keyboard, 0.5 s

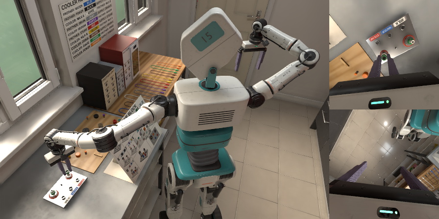R 518 739 1267, 0 100 0, -98 0 -19, 128. L -484 1087 756, 0 100 0, -70 0 -72, 21. Base. Camera 1156, 2 65 76, 100 -3 0

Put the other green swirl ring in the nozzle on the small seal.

L> a1 f12 x10
